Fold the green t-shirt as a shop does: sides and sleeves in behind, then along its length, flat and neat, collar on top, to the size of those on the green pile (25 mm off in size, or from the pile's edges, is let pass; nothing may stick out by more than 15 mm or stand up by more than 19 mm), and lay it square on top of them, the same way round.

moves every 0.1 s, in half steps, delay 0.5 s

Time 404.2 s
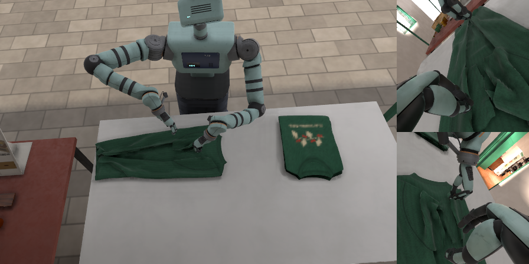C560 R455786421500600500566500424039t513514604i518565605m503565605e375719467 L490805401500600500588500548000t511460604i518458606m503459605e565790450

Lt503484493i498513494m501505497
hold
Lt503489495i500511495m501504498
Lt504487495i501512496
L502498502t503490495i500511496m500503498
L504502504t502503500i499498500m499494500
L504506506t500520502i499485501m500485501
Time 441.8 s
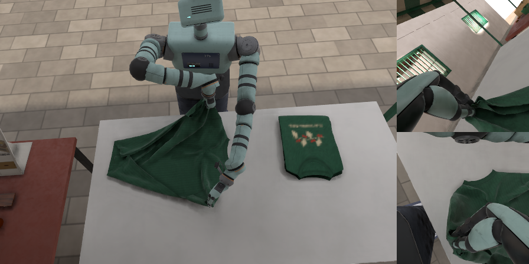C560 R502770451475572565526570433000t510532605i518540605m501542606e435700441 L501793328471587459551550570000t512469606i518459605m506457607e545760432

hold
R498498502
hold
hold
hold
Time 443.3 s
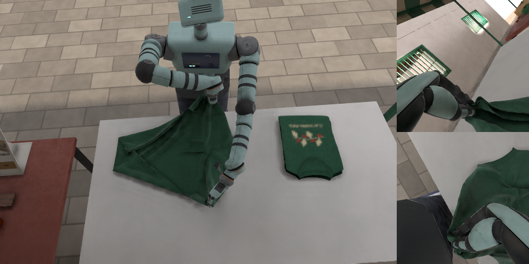C560 R504771460475557578518582445000t510532605i518540605m501542606e440703440 L501793328471587459551550570000t512469606i518459605m506457607e545760432

R494526478488498496500
R496526480488498496500
R496528482490498496500
R496530484492498496500
R496532484492498496500
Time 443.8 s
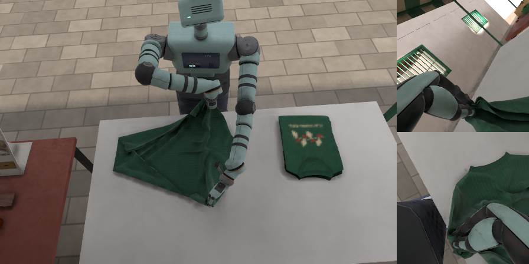C560 R503777454474563573521577440000t510532605i518540605m501542606e439705439 L501793328471587459551550570000t512469606i518459605m506457607e545760432

R496532484492500498500
R496534486492500498500
R496534490492498496500
R496536494494498496500
R498536496494500498500
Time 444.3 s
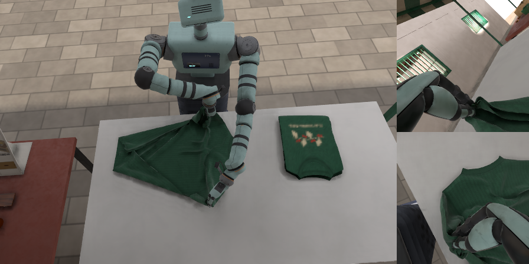C560 R502785448475570566525571434000t510532605i518540605m501542606e437710437 L501793328471587459551550570000t512469606i518459605m506457607e545760432

R498536500494500498500
R498536504494500498500
R500538508496500498500
R500536510496500498500
R500534512496500498500
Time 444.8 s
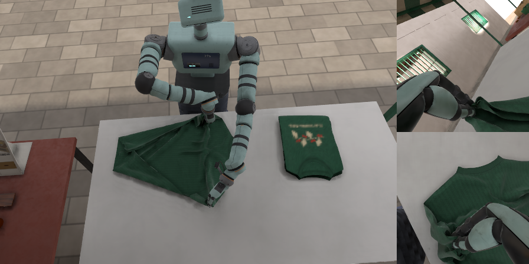C560 R501796444476575561527566430000t510532605i518540605m501542606e437716436 L501793328471587459551550570000t512469606i518459605m506457607e545760432

R500530516
R500528522
R500524530
R500520534
R500512522
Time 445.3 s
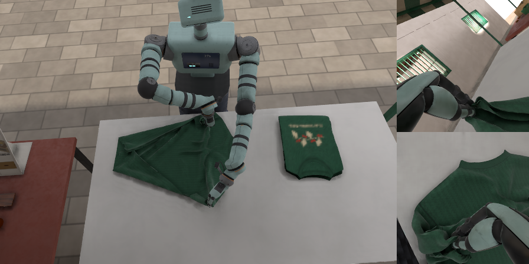C560 R501807444477578558528563427000t510532605i518540605m501542606e438723434 L501793328471587459551550570000t512469606i518459605m506457607e545760432

hold
hold
hold
hold
hold
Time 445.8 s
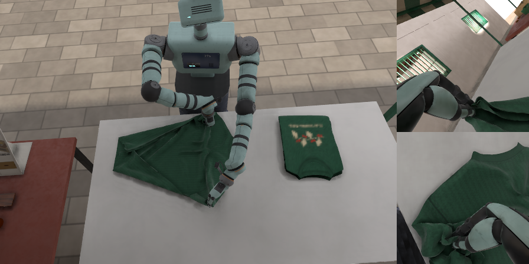C560 R502815450477579558528562427000t510532605i518540605m501542606e441727434 L501793328471587459551550570000t512469606i518459605m506457607e545760432

Rt504518493i498492496m502496497
Rt503500498i500511502m501509500
Rt503485499i500520501m502519499
Rt503481499i500523500m502520499
Rt502481500i499521498m502517499
Rt500491500i499516497
Ri499512498m501509500
Ri500510499m500508501
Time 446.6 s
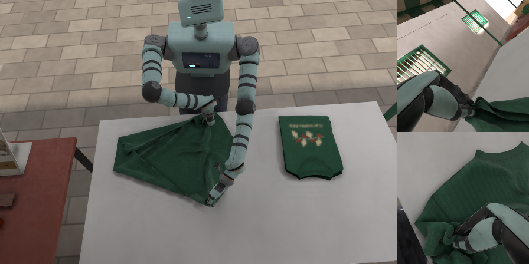C560 R502815451477579558528562427000t510532605i518542605m502544606e441728434 L501793328471587459551550570000t512469606i518459605m506457607e545760432

Rt500501500m500508501
Ri500507501
Ri500506502m500508502
hold
Rt500504500i500502502m500503502
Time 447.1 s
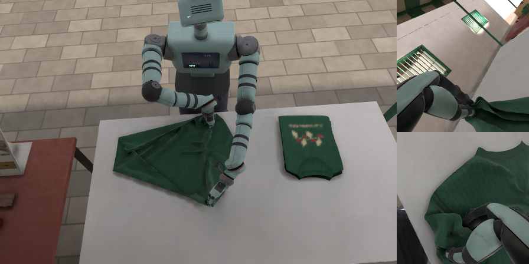C560 R502815451478579557528562427037t513514604i517565603m504561604e441727434 L501793328471587459551550570000t512469606i518459605m506457607e545760432

R498502502500500500500t501509499i500497501m500500501
R496486504498500500500t501513498i500494500m500497500
R494468504496500498500t500509499
R494458504494500496500t499493500i500501500m500502500
R492456504492500496500
R488458500492498498500t500490501
R488458494492496496500t500495501
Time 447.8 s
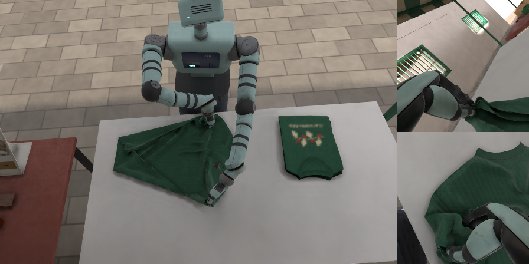C560 R502814451478579557529561426031t513519604i517564605m504563605e441727434 L501793328471587459551550570000t512469606i518459605m506457607e545760432

R486460490490498496500
R482462488490498496500
R480462484490496496500
R478464480490496496500
R476464478490498496500
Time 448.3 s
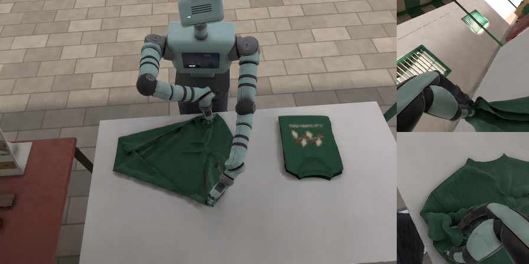C560 R499804451480584551531555422036t513516604i517564605m504564605e438718435 L501793328471587459551550570000t512469606i518459605m506457607e545760432

R476468478492498496500
R484480486494498498500
hold
R500496502
hold
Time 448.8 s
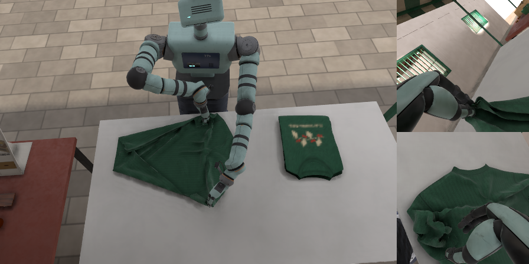C560 R494794446482589542535545418037t513514605i517564605m504564605e429710438 L501793328471587459551550570000t512469606i518459605m506457607e545760432

hold
R500498502
L502496508 B500498501
L506496508 B500496501
L506494508 B501495501
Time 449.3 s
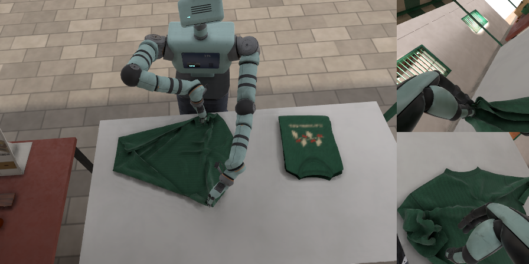C560 R492791443483591538537542417037t513514605i517564605m504564605e424707440 L501793328471587459551550570000t512469606i518459605m506457607e545760432

L506494508 B501494502
L508496506500502502500 B500493503
L510496506 B501492503
L512494508 B501490503
L514496508 B501489503
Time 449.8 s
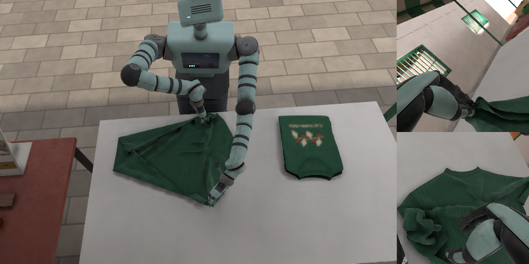C560 R491791443483591538537542417037t513514605i517564605m504564605e423707440 L502793328471587459551550570000t512469606i518459605m506457607e545761432

L512496508 B501488504
L514494508500502500500 B501487504
L516496508 B501486504
L516496508500502500500 B502485505
L518496506 B502485505
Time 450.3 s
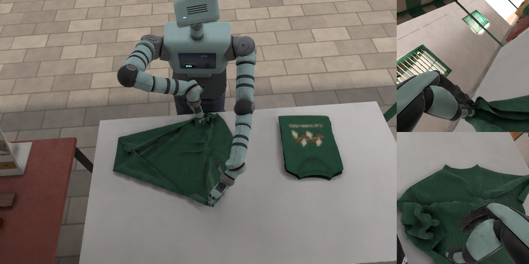C560 R487791443483591538538542418037t513514605i517564605m504564605e420707439 L502793328470586459551550570000t512469606i518459605m506457607e544762432

L518496506500502500500 B501485505
L518496508500502500500 B501484505
L520494510 B502483505
L518494508500502500500 B502483505
L518496506 B501484505
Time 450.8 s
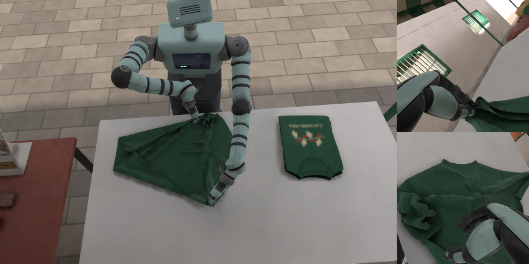C560 R481791442482591538539542418037t513514605i517564605m504564605e414707437 L502793328470586459550550570000t512469606i518459605m506457607e541763433

L518494506500502500500 B501484506
L520494508 B502484506
L518494508500502500500 B502484505
L516496506 B501485504
L516496506500502500500 B501485505
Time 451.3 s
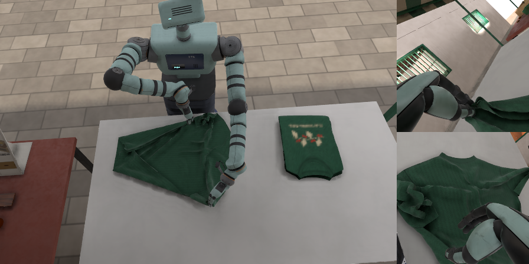C560 R473791441481591537541542419037t513514605i517564605m504564605e407707435 L502793328470587460550550570000t512469606i518459605m506457607e537763434

L516494508 B502486505
L516494508500502500500 B502487504
L514496506 B501488504
L512496508 B501489504
L512496510 B501490503
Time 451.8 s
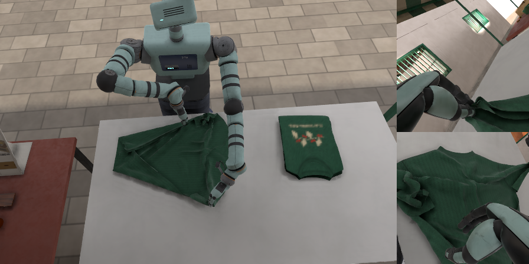C560 R467791441481591537542542420037t513514605i517564605m504564605e400707433 L502793328470587460550550571000t512469606i518459605m506457607e532763434

L510496508 B501491502
L508494506498502500500 B500492502
L506494506 B500493502
L504494508 B501495502
L504496508 B501496502
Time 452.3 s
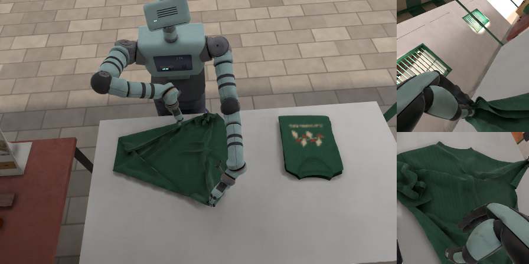C560 R461791440480591537544542420037t513514605i517564605m504564605e395707431 L503793329471587460550550571000t512469606i518459605m506457607e528761434

L504498506
hold
hold
hold
hold
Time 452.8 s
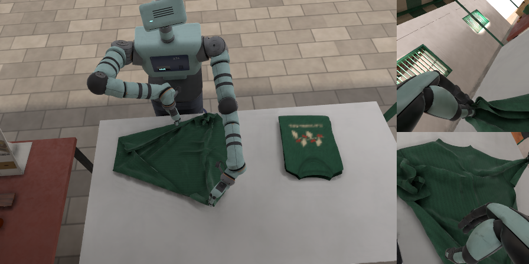C560 R458791440480591537544542421037t513514605i517564605m504564605e391707430 L503793329471586459550550570000t512469606i518459605m506457607e525760434

hold
R476498486496492496500t500501500i500499501m500499501
R454496473494482494500
R446496469494478492500m500499500
R446498469494478492500
R448498469492480494500
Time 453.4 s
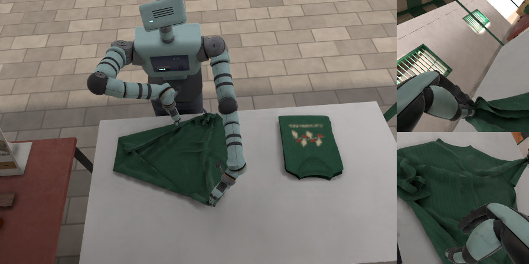C560 R458791439480591537544542421037t513514605i517564605m504564605e391707430 L503793329471586459550550570000t512469606i518459605m506457607e525760434

R450498469492480494500
R450496469492478494500
R450496471494478494500
R450498473494480492500
R450498473492480492500
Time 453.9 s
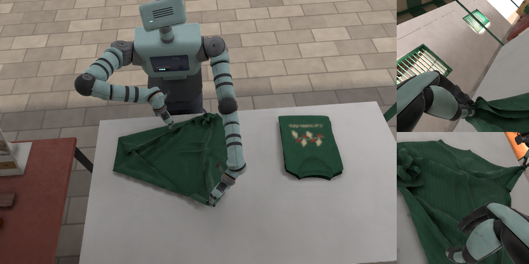C560 R447791432480594529558535427035t513515605i517563606m504563605e374711432 L503793328471586459550550570000t512469606i518459605m506457607e525760434

R450498473492478494500
R452496473494478494500
R454496473494478492500
R452500473494478492500
R452504473494476492500
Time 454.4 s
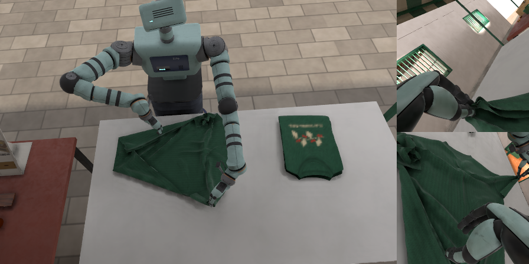C560 R433791423481596519574526438035t513515605i517563606m504563605e355716440 L503793328471586459550550570000t512469606i518459605m506457607e525760434

R452508475496472490500
R454516475496470490500
R454522475496470490500
R454528477498472490500
R454532477496472490500
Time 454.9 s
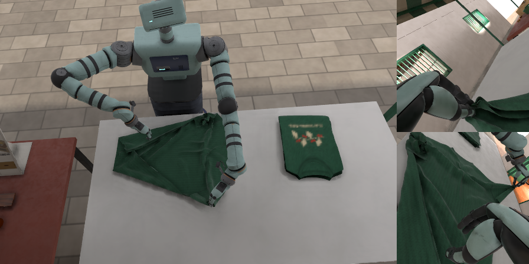C560 R419791415486599509587517453035t513515605i517563606m504563605e342719450 L503793328471586459550550570000t512469606i518459605m506457607e525760434

R454534477496470490500
R458530481496472492500
R474518488498482494500
hold
hold
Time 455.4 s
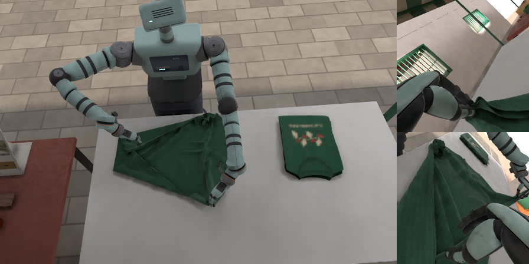C560 R406797407494600503597506478035t513515605i517563606m504563605e336727456 L503793328471586459550550570000t512469606i518459605m506457607e525760434

hold
hold
hold
R508506500498490502500t500502500i500498500
R514512498498482500500i500499500m500499500
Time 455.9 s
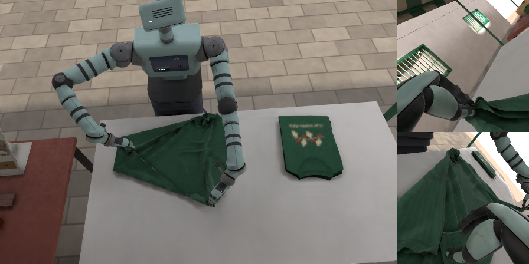C560 R398804403501600501600499497035t513515605i517563606m504563605e335734456 L503793328471586459550550570000t512469606i518459605m506457607e525760434

R516516498500478500500t500501500
R518516498500478500500
R516514498500478500500m500499500e526516472
R516514498500478500500e526514474
R516514498498478500500
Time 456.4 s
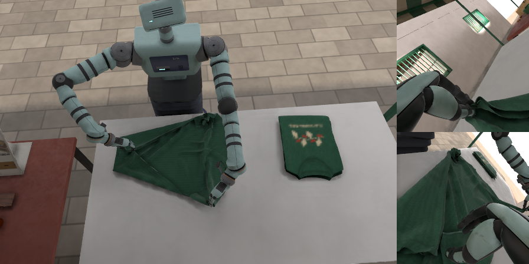C560 R398804403500600500600500500035t513515605i517563606m504563605e335735455 L503793329471586459550550570000t512469606i518459605m506457607e525760434

R516516498498478500500
R512516500500478500500
R508516502500478500500
R504516502500478500500
R500514502500478500500
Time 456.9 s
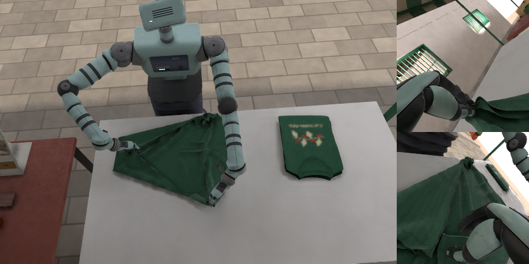C560 R403809401501600500598499521033t513517605i517562606m504562605e341739449 L503793328471586459550550570000t512469606i518459605m506457607e525759434

R500506502498486500500
hold
hold
Rt500503500i500496500m500497500
R500498502t500505500i500493500m500495500
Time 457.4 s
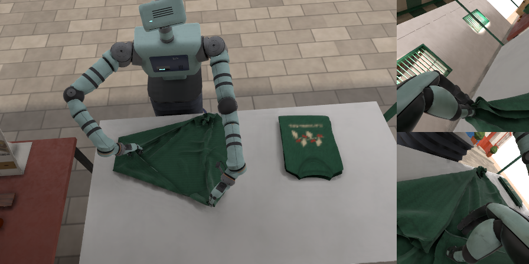C560 R405815401501600501591499541033t513517605i517562606m504562605e346745444 L503793328471586459550550570000t512469606i518459605m506457607e525759434

Rt500505500
R500498500t500505500i500493500m500495500
Rt500505500i500493500m500495500
R498496502t500505500i500493500m500495500
Rt500505500i500493499m500495500
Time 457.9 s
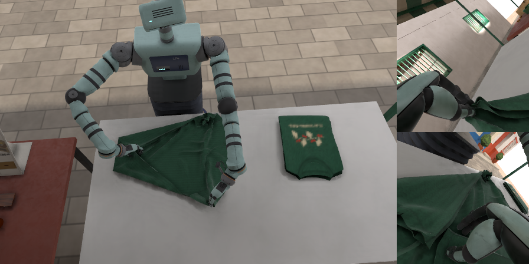C560 R405816401501600500588499547030t513517605i517560606m504561605e347746443 L503793328471586459550550570000t512469606i518459605m506457607e525759434

R498498502t500505500i500493499m500495500
Rt500505500i500493500m500495500
R500498500t500505500m500495500
Rt500506500i500495499m500495500
R498496502t500506500i500494499m500495500
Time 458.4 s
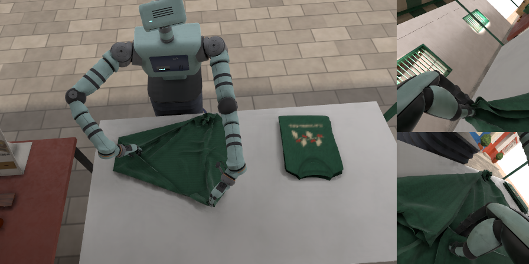C560 R404816400501600500588499547014t513525605i517550606m504553605e347746443 L503793328471586459550550570000t512469606i518459605m506457607e525759434

R498498502t500507500m500495500
R498498502t500508499m500494499
Rt500504498i500497499m500494499
Rt500508498i500497499m500499499
Rt501513496i499494497m500498498
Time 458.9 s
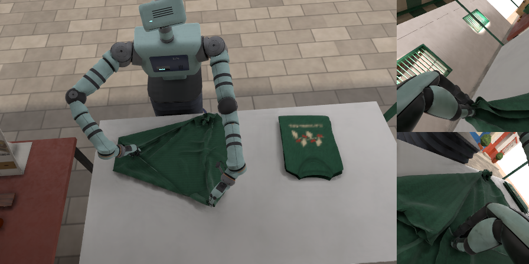C560 R404816400501600500588499547001t513531605i517543606m504546605e347746443 L503793328471586459550550570000t512469606i518459605m506457607e525759434

Rt501518495i499491497m500498498
Rm500496498
hold
hold
Rt501516495i497490496
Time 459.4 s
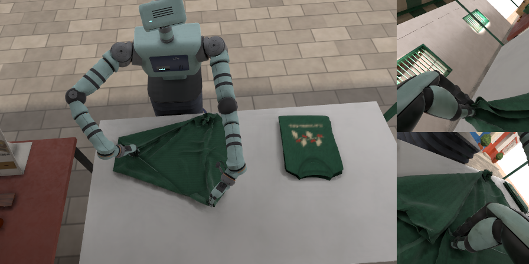C560 R404817400501600500588499547000t513530606i518542605m504542606e347746443 L503793328471586459550550570000t512469606i518459605m506457607e525759434

hold
Rt502519493i497488495m501494497
Rt503526490i498484493m501492496
R500496500t504527489i498483492
R498486498500506500500t504528488m501491495
R498476496500512502500i498483492
R498472496500516502500
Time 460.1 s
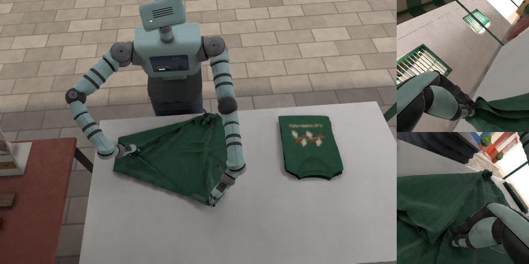C560 R404817400501600500588499547000t512533606i518542606m503543606e347746443 L503793328471586459550550570000t512469606i518459605m506457607e525759434

R496472496500516500500
R496470496500514500500
R498472496500514500500
R498482498
hold
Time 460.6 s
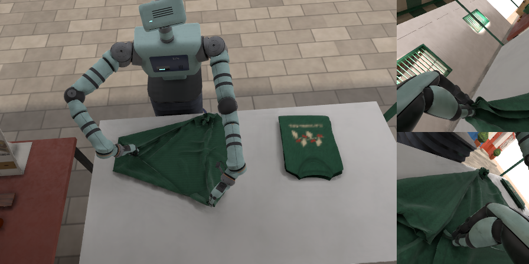C560 R403814399500600500591500541000t512534606i519541605m505543606e346745444 L503793328471586459550550570000t512469606i518459605m506457607e525759434

hold
R502498502
Re508496492
hold
R500496502500502502500
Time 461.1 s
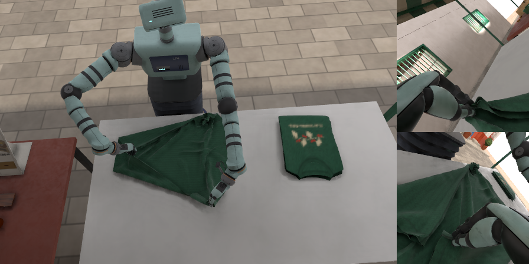C560 R402808397500600500595500531000t512534606i519541605m505543606e344741446 L503793328471586459550550570000t512469606i518459605m506457607e525759434

hold
R500496502500500500500
hold
hold
hold
hold
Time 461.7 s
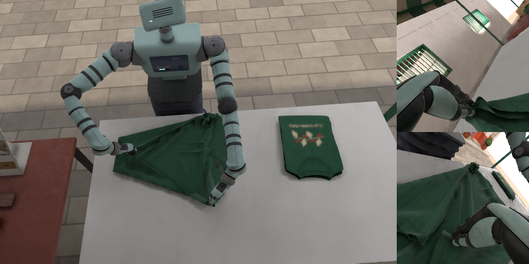C560 R402808397500600500595500531000t512534606i519541605m505543606e344740445 L503793328471586459550550570000t512469606i518459605m506457607e525759434

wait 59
R494480492500510500500
R486466482500522498500
R482462478500526496500
R482464478500526496500
R482466474500526498500
R482470472500526498500
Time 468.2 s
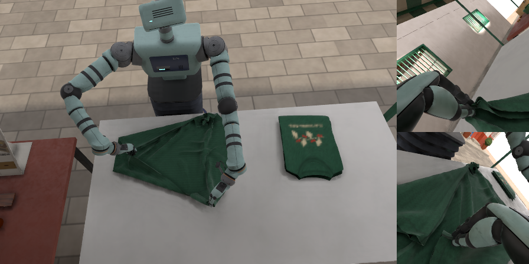C560 R402808397500600500595500530000t512534606i519541605m505543606e344740445 L503793328471586459550550570000t512469606i518459605m506457607e525759434

R482476472500526496500e496506504
R482484472500526496500e496512504
R480490472500526496500
R482494470498524494500
R480496466496524494500e502522498
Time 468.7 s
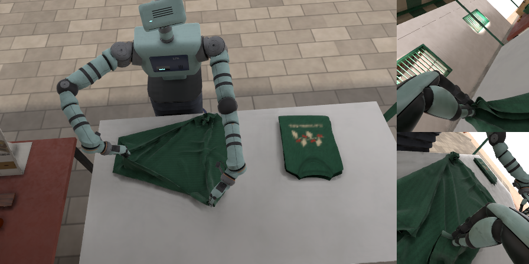C560 R397799390503600500600497506000t512534606i519541605m505543606e341736448 L503793328471586459550550570000t512469606i518459605m506457607e525759434

R479496464496524494500e502530500
R479498464496524492500e504530496 L500500506498496502500
R479498462496524492500e506524496 L500504502496492502500
R479496460496524492500e510522492 L502508500494492502500
R479496462496524492500e510524492 L502506500494492502500
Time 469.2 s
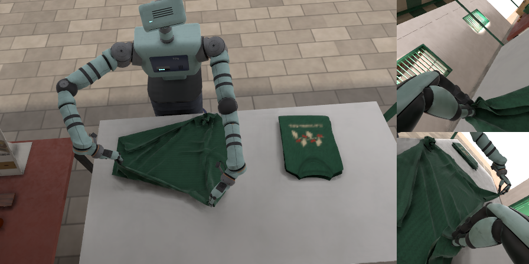C560 R391796381508600499598492482000t512534606i519541605m505543606e340737450 L503793328471586459550550570000t512469606i518459605m506457607e525760434

R479498462496524492500 L500506502494490502500
R479498464496524492500 L500508502494490502500
R481498464496524494500 L500506500494492502500
R482502466494524494500e512526494 L502508500496492502500
R484510468492522492500 L502506502494490504500
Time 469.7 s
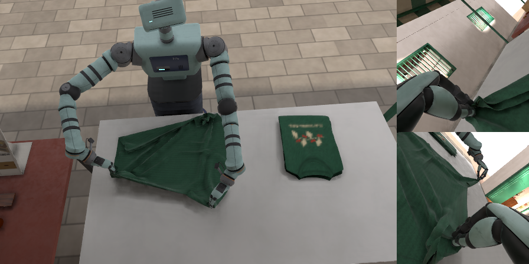C560 R385796370514599494591484461000t512534606i519541605m505543606e340743450 L503795327472585455546553571000t512469606i518459605m506457607e525762435

R482516470492522492500 L500506502494490502500
R482520468494522494500 L500506500494490502500
R484522468492520494500 L502504500494492502500
R488524470492520494500 L502506500494492502500
R488524470492520494500 L502506500496490502500
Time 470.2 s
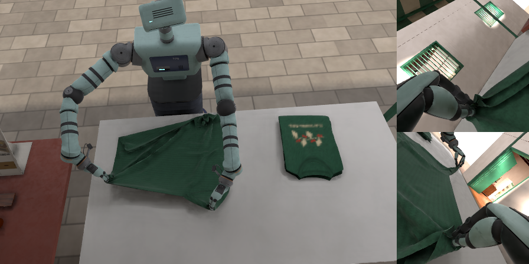C560 R380797359520597487578476442000t512534606i519541605m505543606e342748448 L503798325474582449538557572000t512469606i518459605m506457607e524766436

R488522468492518494500 L500504500496490502500
R490522468492514494500 L502504502494492502500
R490522468492512496500 L504506502494490502500
R492522472492510496500 L502506502496490502500e486472488
R498512486496506498500 L498502504
